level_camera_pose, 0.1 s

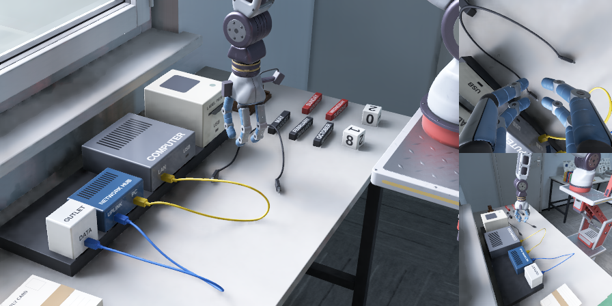R 50 817 1456, 0 100 0, 45 0 -89, 20, tips 19 -18 146, 18 18 146, -18 18 147, -18 -18 146. Base. Camera 1661, 1 51 86, 100 -2 0
R513704614500600500545500411020t500500500i500500500m500500500r500500500 B500500500

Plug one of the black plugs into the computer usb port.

R513704614500600499544499410019m500500499
